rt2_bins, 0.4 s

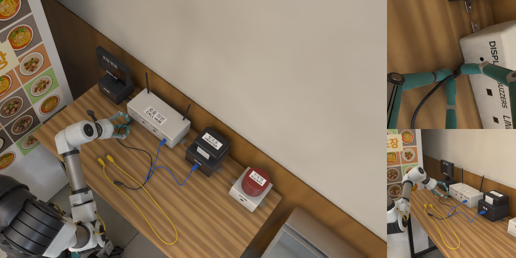R 579 -46 19, 70 -10 -70, 36 -80 48, 12, tips 0 -7 200, 19 11 200, -8 4 200. Base. Camera -18 -569 1335, 48 18 -86, 49 -86 10

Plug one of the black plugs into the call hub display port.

0 135 127 128 129 127 128 237 128 128 128 128 128 128 128 128 128 128 128 128
